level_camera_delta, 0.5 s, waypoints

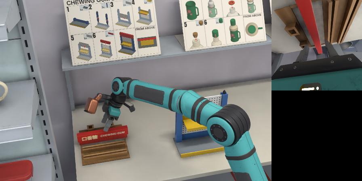R -191 1072 1347, -43 90 -9, 21 0 -98, 55. Camera 1168, -2 55 84, 100 4 0

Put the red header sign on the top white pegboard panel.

R482537497500500500500
